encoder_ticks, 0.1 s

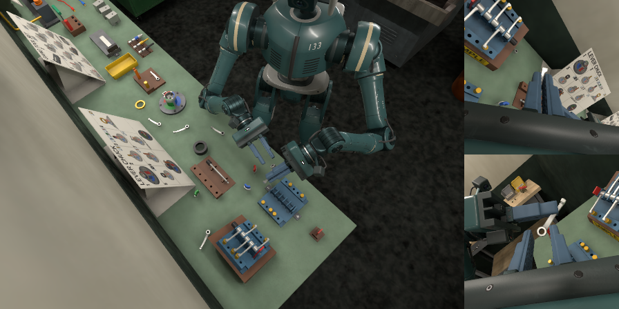R joints 37 17 -30 119 -138 59 25, 512 14 247, 63 75 -21, 67 -66 -35, 24. L joints 51 28 -35 108 -126 61 52, 570 43 243, 63 -67 -39, -31 -68 67, 4. Torso joints 435. Base. Camera 888 92 1062, -39 -21 -90, -33 94 -7
2473,2240,1707,3405,475,2723,2331,24,2627,2366,1651,3278,617,2745,2638,4,435,0,0,2048

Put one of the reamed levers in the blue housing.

2452,2318,1738,3460,516,2763,2321,24,2633,2372,1629,3260,627,2756,2599,0,435,0,0,2048
